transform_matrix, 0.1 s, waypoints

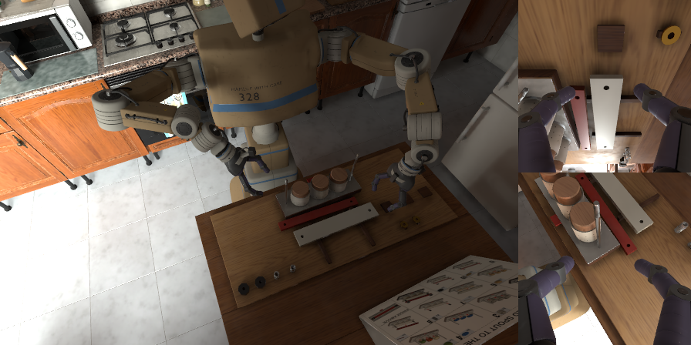R 404 -94 181, 29 58 -76, 89 -45 -1, 71, tips 0 -44 146, 0 43 146. L 514 289 90, 5 -25 -97, 98 19 0, 69, tips 0 43 146, 0 -43 146. Base. Camera 911 -158 963, -57 6 -82, 21 98 -7
right matrix: 0.348 0.892 0.287 0.404 0.680 -0.451 0.578 -0.094 0.645 -0.006 -0.764 0.181; gripper: 0.071; thumb: 0.000 -0.044 0.146; index: 0.000 0.043 0.146
left matrix: -0.181 0.982 0.050 0.514 0.950 0.187 -0.248 0.289 -0.253 0.003 -0.967 0.090; gripper: 0.069; thumb: 0.000 0.043 0.146; index: 0.000 -0.043 0.146
base: 0.000 0.000 0.000

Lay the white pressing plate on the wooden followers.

right matrix: 0.348 0.893 0.285 0.406 0.682 -0.449 0.577 -0.085 0.643 -0.006 -0.766 0.181; gripper: 0.072; index: 0.000 0.044 0.146
left matrix: -0.169 0.985 0.045 0.517 0.952 0.175 -0.253 0.297 -0.257 0.000 -0.966 0.086; thumb: 0.000 0.044 0.146
base: 0.011 0.037 0.114
